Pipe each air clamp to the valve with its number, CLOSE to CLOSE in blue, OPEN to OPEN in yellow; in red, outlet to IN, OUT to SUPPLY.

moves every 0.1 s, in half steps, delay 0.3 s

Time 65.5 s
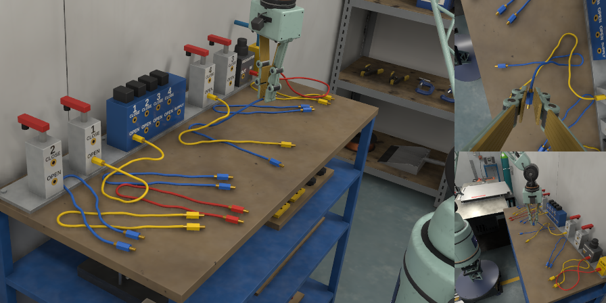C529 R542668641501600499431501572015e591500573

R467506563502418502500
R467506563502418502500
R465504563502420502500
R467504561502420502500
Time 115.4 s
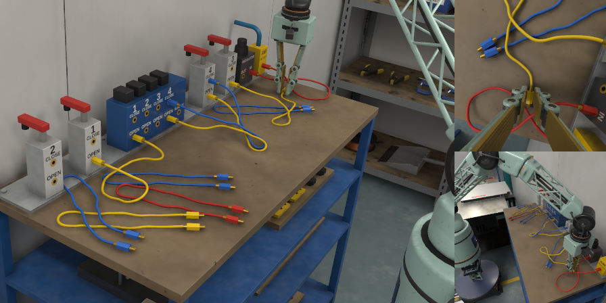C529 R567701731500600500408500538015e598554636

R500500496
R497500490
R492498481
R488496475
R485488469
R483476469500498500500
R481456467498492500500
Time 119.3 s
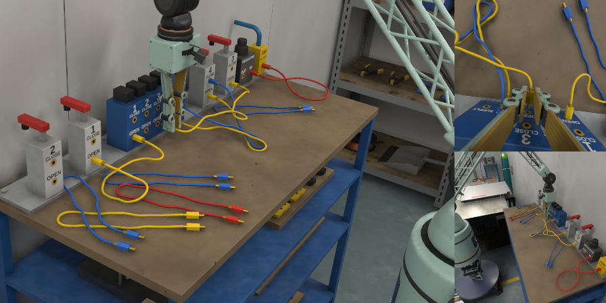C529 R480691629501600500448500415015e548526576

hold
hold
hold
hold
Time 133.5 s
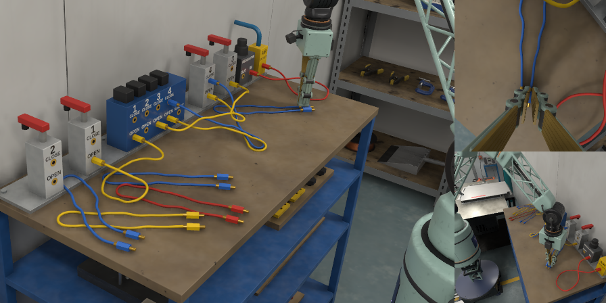C529 R579699703500600501487499599014e604533621

hold
hold
hold
hold
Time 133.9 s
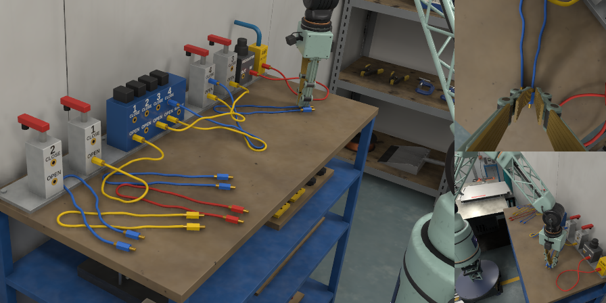C529 R579700703500600501487499599022e604533622

hold
hold
hold
hold
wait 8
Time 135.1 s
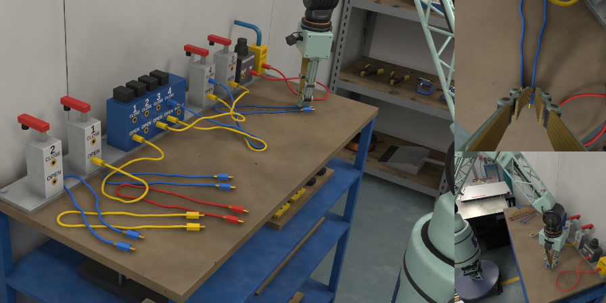C529 R579700703500600501487499599022e604533622

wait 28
R500504500
R500498500
R500488500
R500474500
R500466500
R502462500
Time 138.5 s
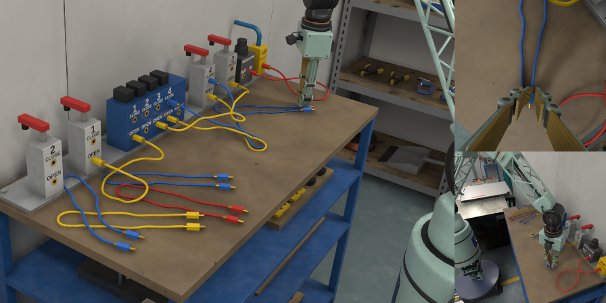C529 R579700703500600500487500599022e604533622

R502468500498500500526
R502478500
R500490500
R500496500
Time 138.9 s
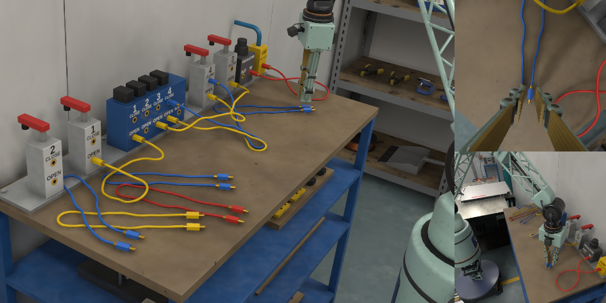C529 R579693703500600501487499599024e605530619

hold
hold
hold
hold
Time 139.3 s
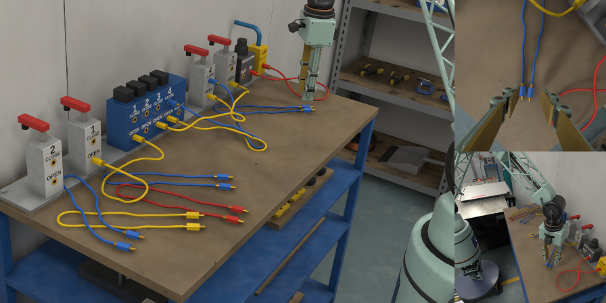C529 R580691703500600500487500599050e605528618

hold
R492506501500502500470
R484514501
R474526502
R470532502
R476532502
R488528501
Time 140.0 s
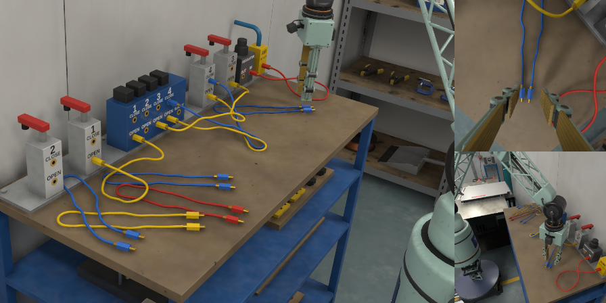C529 R578692703500600500488500599047e604529618

R496524498
R502524498502500500504
R512516497
R520506498
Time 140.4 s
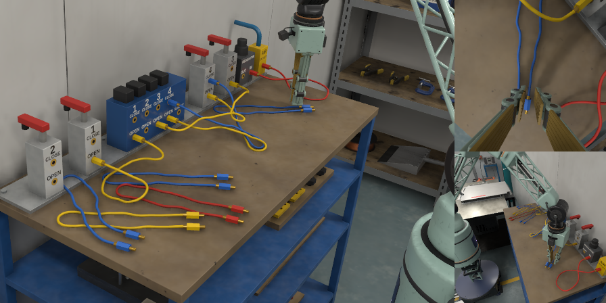C529 R573698703500600499488501599020e601534621

R526500502
R528500502
R524500502
R516500501
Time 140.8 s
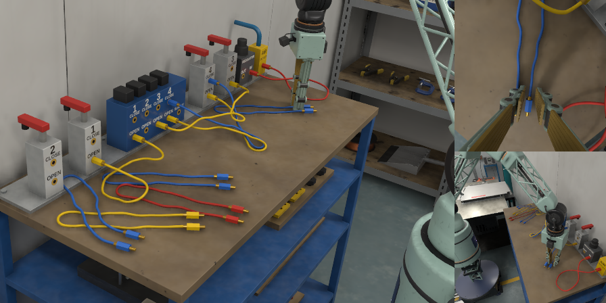C529 R575702703500600500488500599024e601535622

R504500500
R496500500
R496500500500500500500
hold
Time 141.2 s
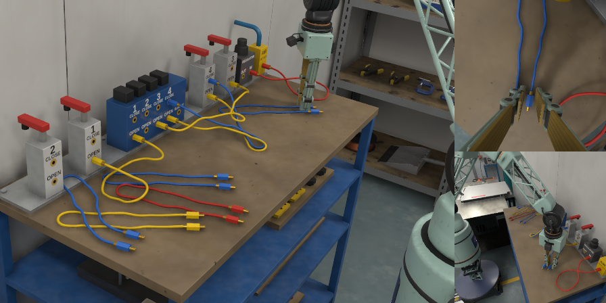C529 R580701703500600500488500599024e604534622

hold
hold
R504500500
R510500501500500500476
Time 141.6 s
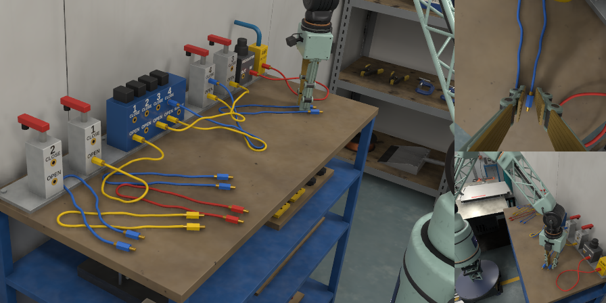C529 R580702703500600500488500599024e604534622

hold
R504500500
hold
hold
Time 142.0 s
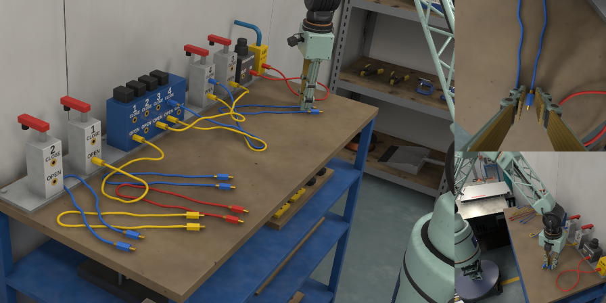C529 R581702703500600500488500599018e605534623

hold
R494498500
R490498499
R482494497
R476490498500496500500
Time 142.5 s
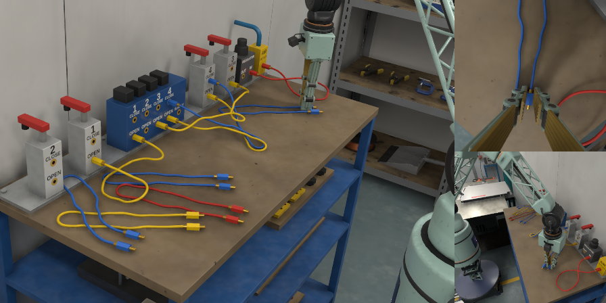C529 R581702703500600500488500599015e605534623

R472474498500486500500
R470460500500472500500
R470442500498450500500
R468430505498432500500
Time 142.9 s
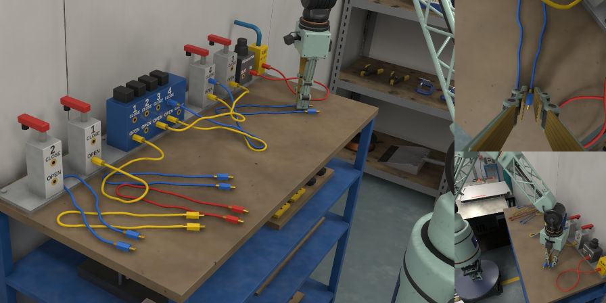C529 R577700703500600500486500599015e603534622

R464424505498418500500
R462426505498412500500
R462432505498412500500
R460436505498412502500
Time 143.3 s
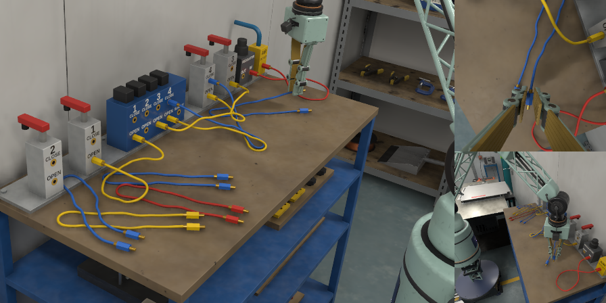C529 R570687703500600500448500586015e601529617

R456444506500412502500
R452458508500412500500
R448474508500412500500
R441490509498410500500
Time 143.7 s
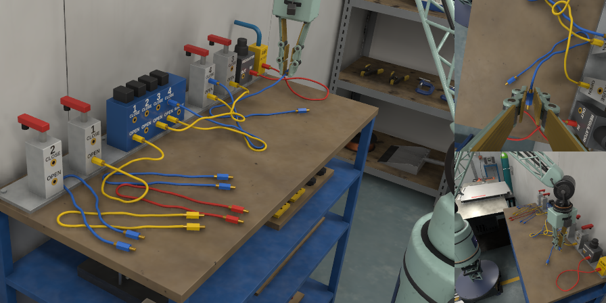C529 R562673704500600500407500536015e598525612

R437502509500410502500
R433514511500410502500
R431520514500412502500
R437528517500426502500
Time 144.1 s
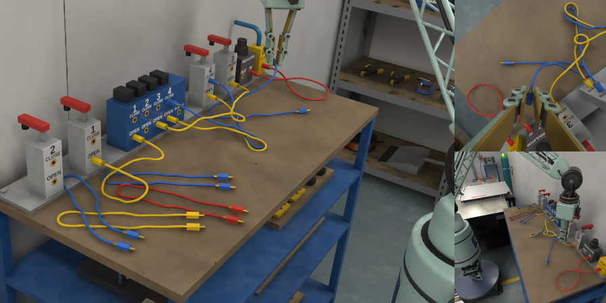C529 R551667705500600499404500472015e593526611

R443540519502442502500
R457542517502462502500
R471540514502480502500
R485528509502492504500
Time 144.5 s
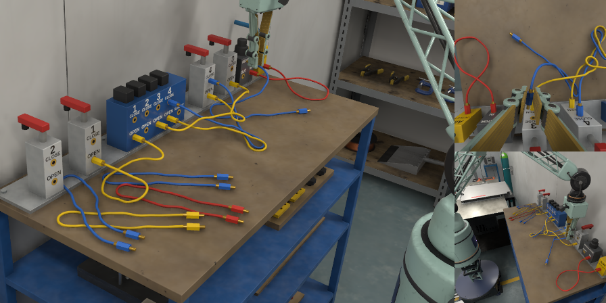C529 R537672708501600499436500423015e585534614

R493516507
R498504502502500502500
hold
hold
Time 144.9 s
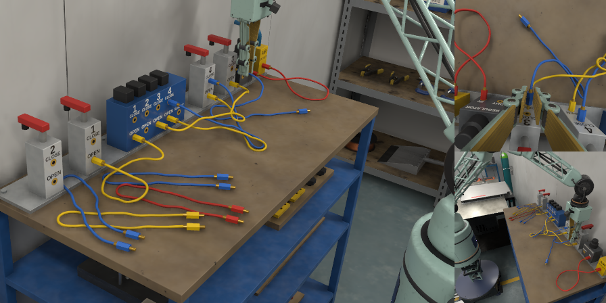C529 R531680711500600499448499415015e580541618

hold
hold
hold
R494500502
R488498505
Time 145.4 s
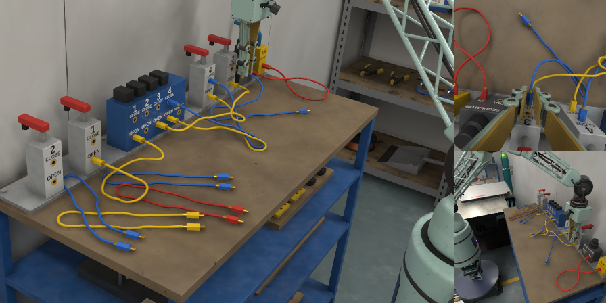C529 R531680711500600500447500415015e580541618

R487500507
R489500509
R487500509
R487500509
hold
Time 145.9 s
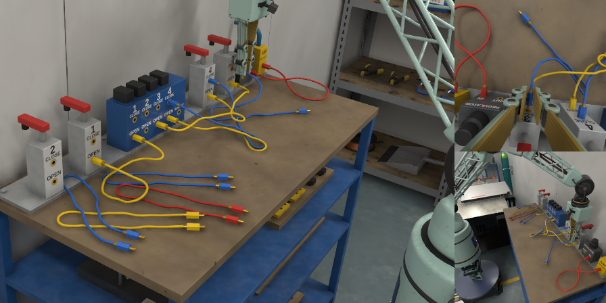C529 R529680712500600500447500415015e579542619

R492500505
hold
hold
hold
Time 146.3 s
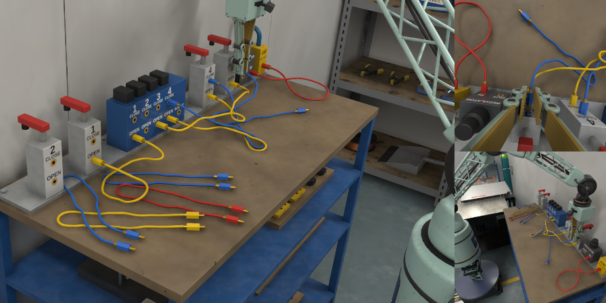C529 R527680713501600499447500415015e577544620

R492500505
R487500509
R481500512
R479500514
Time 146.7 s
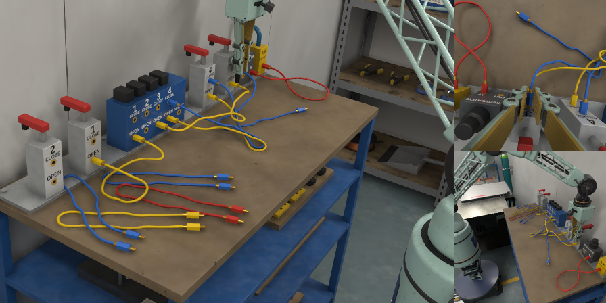C529 R527680713500600500447500415015e577544620

R483500511
hold
hold
R496500502
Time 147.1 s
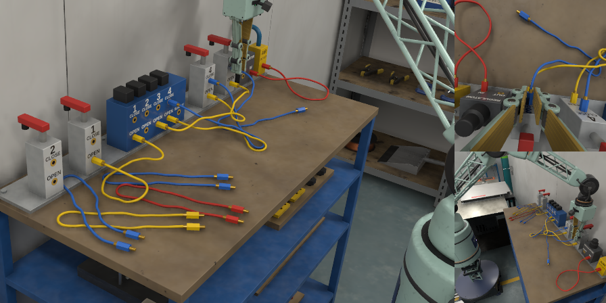C529 R526680714502600498447500415015e576547621

R504500498
R504500496
hold
hold
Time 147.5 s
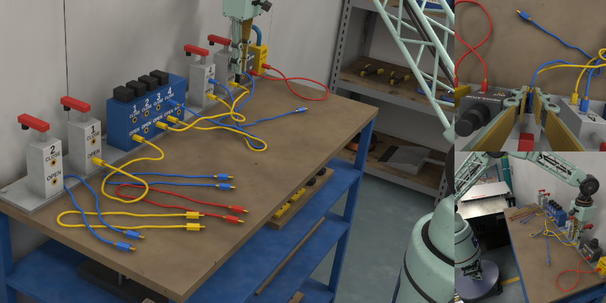C529 R526680714501600499447500415015e576546621

R500498498498498500510
R502498498500498500509
hold
hold
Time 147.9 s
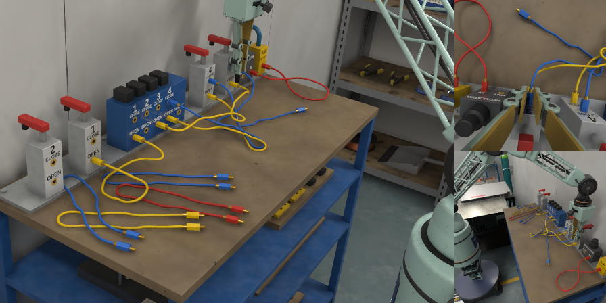C529 R526680714500600500447500415015e577545620

R500500500
hold
R502496500
R504490498
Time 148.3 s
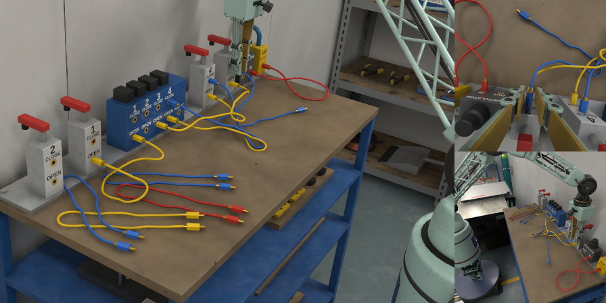C529 R526680714500600500448500415025e577544620

R511476493500502500500
R525460484500506500500
R542452475500518500500
R560454467498534500500
R572472466498554500525
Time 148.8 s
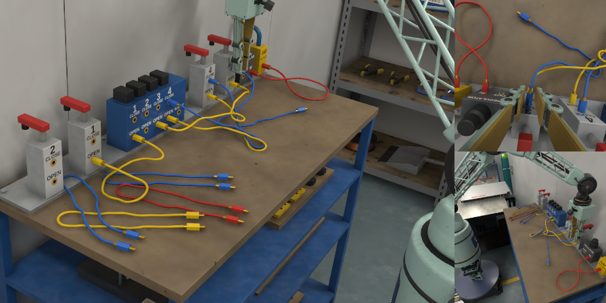C529 R527678713500600500447500415025e578543619

R576494468498576500500
R574512472498588498500
R568522476496592498500
R565524479498592498500
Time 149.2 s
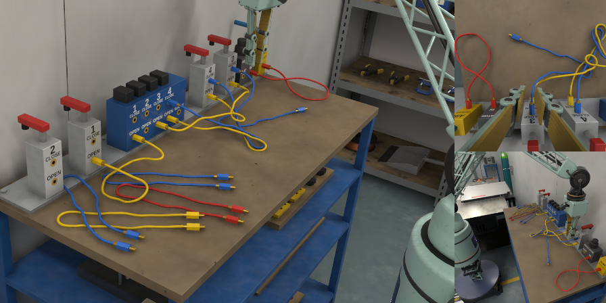C529 R539669707499600501429500430025e586531612

R565528481498590498500
R563528479498590498500
R565536481498590498500
R563544479498590498500
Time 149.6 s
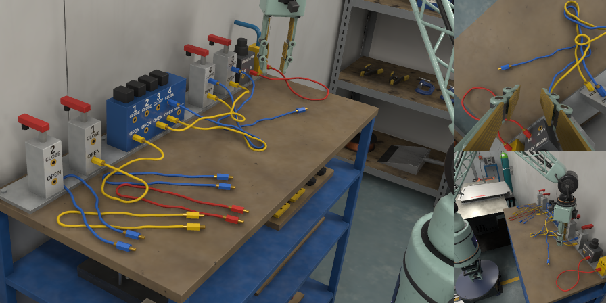C529 R554673702499600500401499489050e594525610

R557554481500582498500
R549556484500570498500
R535544487500552498500
R524530494500532498500
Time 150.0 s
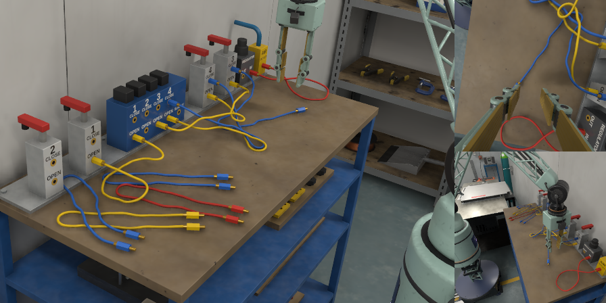C529 R567680698499600500415499553050e600523611

R510514495500516500500
hold
hold
R500498500500498498500
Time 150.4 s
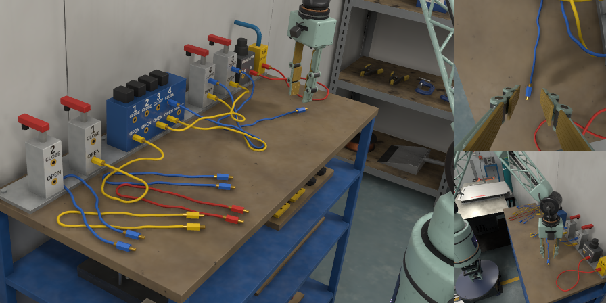C529 R575690696499600500442500582050e603525614

hold
hold
R498510500500500500479
R498520498
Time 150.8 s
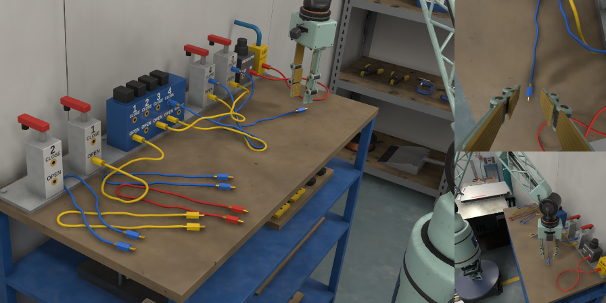C529 R576690696500600500444500583050e603525614

R498532498
R498538498
R498538498
R500530498
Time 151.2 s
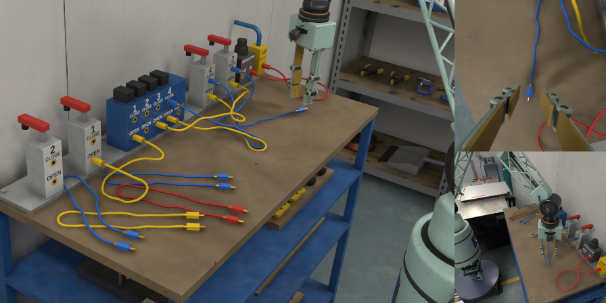C529 R575692696500600500444500583048e603526615

R500518500
R500514500
hold
hold
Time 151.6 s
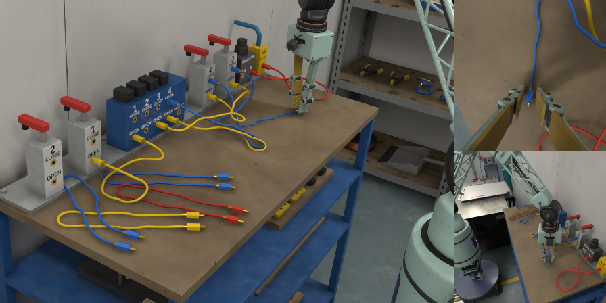C529 R575700695500600500444500583029e601530618

hold
R500500500500500500472
hold
hold
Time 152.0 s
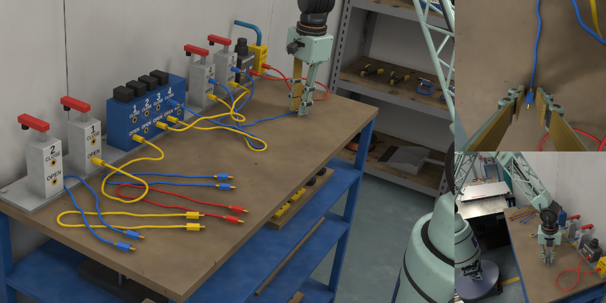C529 R575701695500600500444500583029e601531619

hold
hold
hold
hold
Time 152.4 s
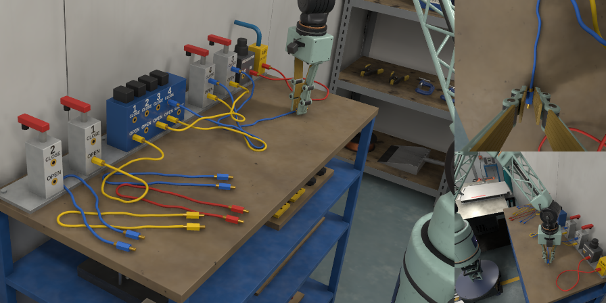C529 R575701695500600500444500583016e601531619

hold
R500494500
R498484500500496500500
R494462495500490500500
R485442489500484500500
R474416480500474500500
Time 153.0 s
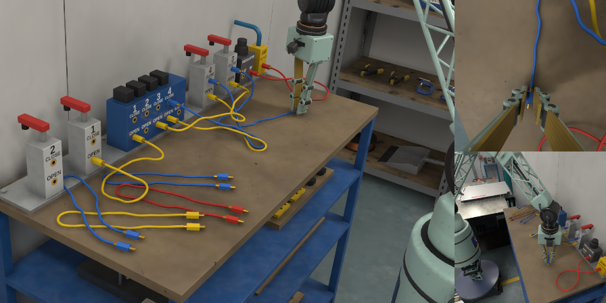C529 R575701695500600500444500583015e601531618

R466400473498466500500
R457388467498458498500
R451386464496454498500
R444396458496452498500
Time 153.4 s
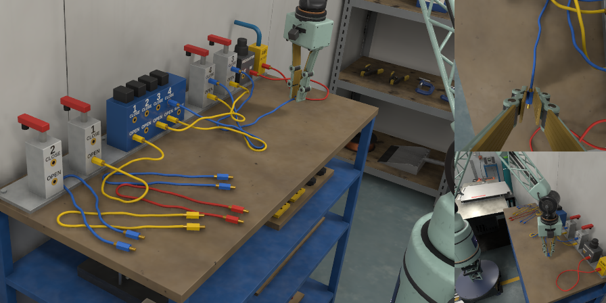C529 R571687692499600501432499573015e601524611

R438414453496450500500
R423442444496448500500
R412466435496444500500
R400490426498442500500
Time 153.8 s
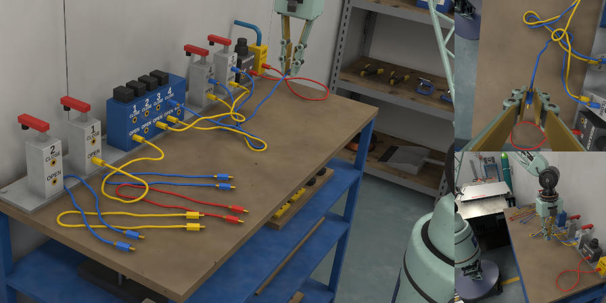C529 R561664684500600501412500547015e600512597

R395502420498442500500
R393508418498442502500
R393510418496442502500
R395508418496442502500
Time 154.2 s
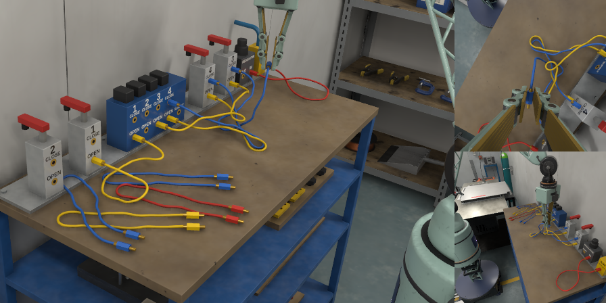C529 R542658669501600501400501508015e593507586

R393508420496440502500
R393508420496440504500
R393508420496442504500
R395510420496444504500
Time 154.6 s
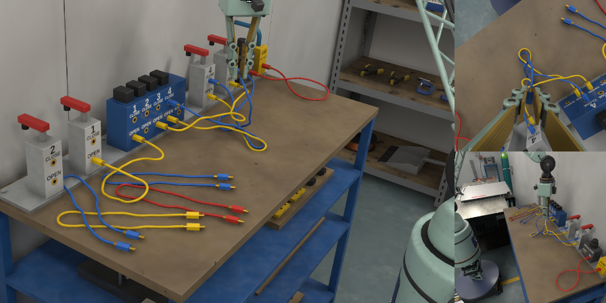C529 R520660652502600501406502465015e581507578

R398512426498446502500
R409524441498454502500
R425538460498464504500
R442558483496478504500
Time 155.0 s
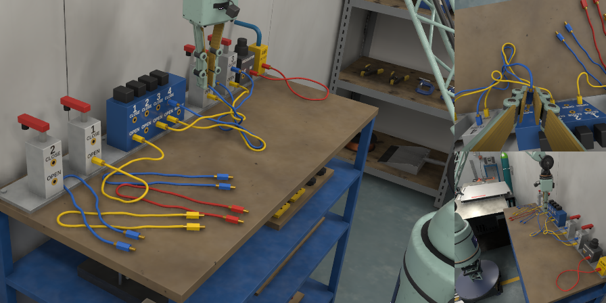C529 R499662635501600501429501429015e570508570

R456564500496490504500
R471562512
R485550513500500504500
R493530509
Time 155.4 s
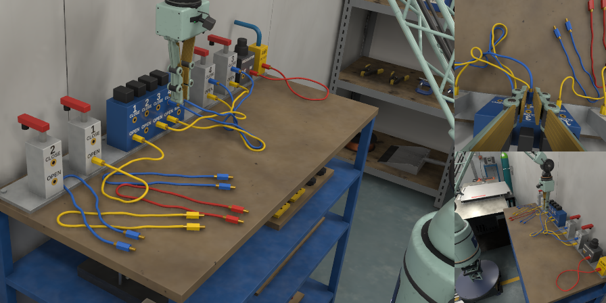C529 R484670627502600500447501415015e558514568

R496516506
hold
R500500502
hold
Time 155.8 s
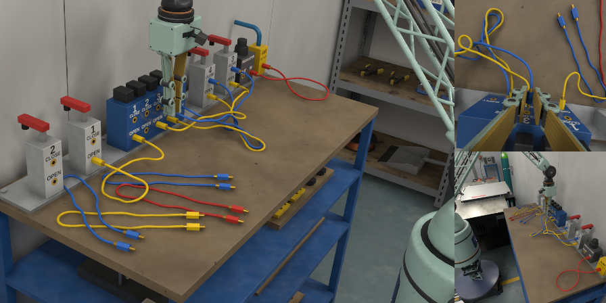C529 R480680629501600500448500415015e552521572

hold
R496500504
R493500507
R489500509
R487500509
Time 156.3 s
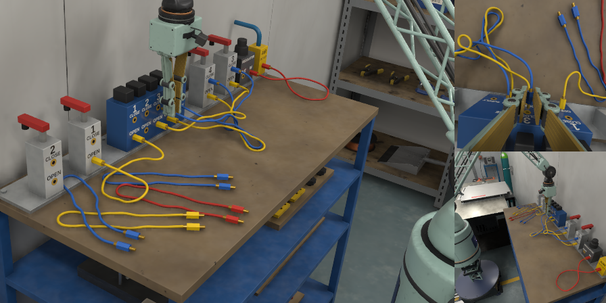C529 R480680629500600500448500415015e552521573

R485500509
R481502512
R475500516
R475500516
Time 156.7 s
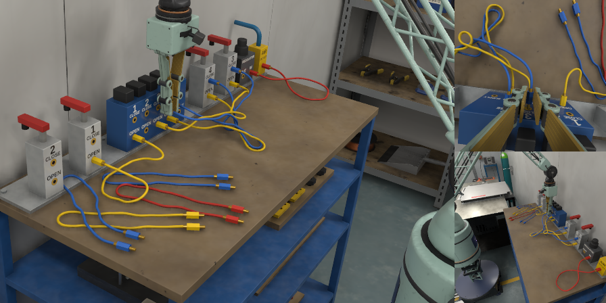C529 R478679631500600500448500415015e551522574

R477500516
hold
hold
hold
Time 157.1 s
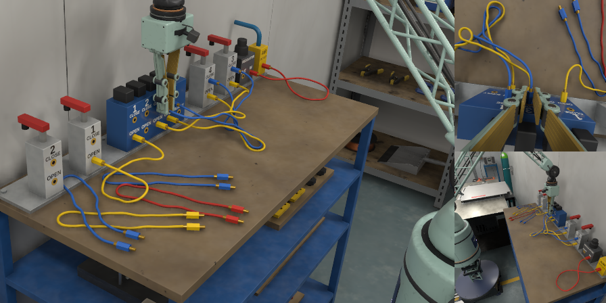C529 R475680633502600499448500415015e548525575

R494500504
R502500500
R504500498
hold
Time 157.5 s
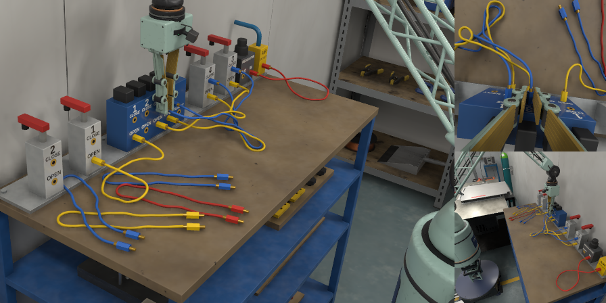C529 R475680633502600499448500415015e548526575

hold
R502498500500500500510
R502498500500500500509
hold
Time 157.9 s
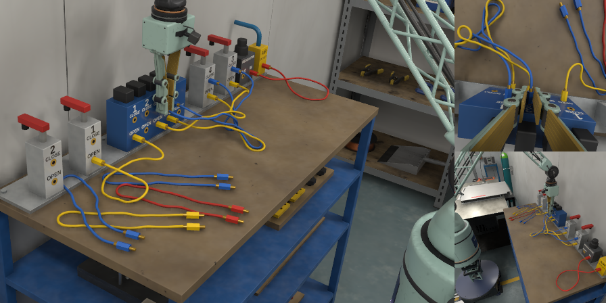C529 R475680633500600500448500415015e549524574

hold
hold
hold
R500498498
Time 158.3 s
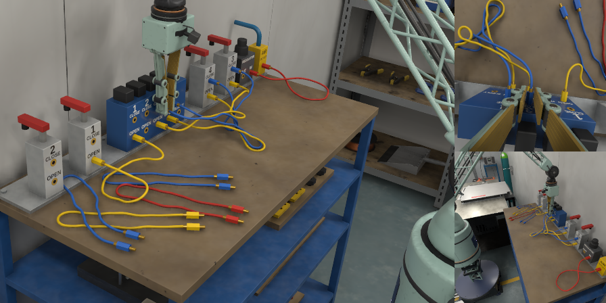C529 R475680632500600500448500415024e549524574

R502490498
R509478493500502500500
R523464486500504500500
R536456471500512500500
R548452454500524500500
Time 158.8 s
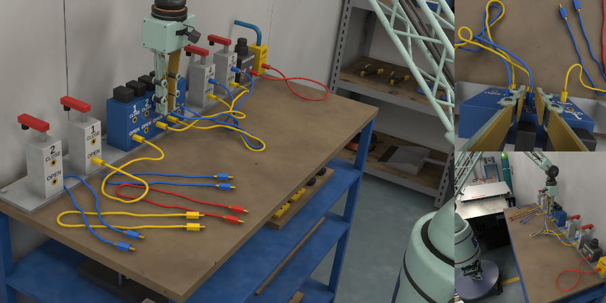C529 R476679632500600500448500415024e550523574

R555464435498542498526
R554480419498560498500
R547498412498572498500
R541506408498576498500
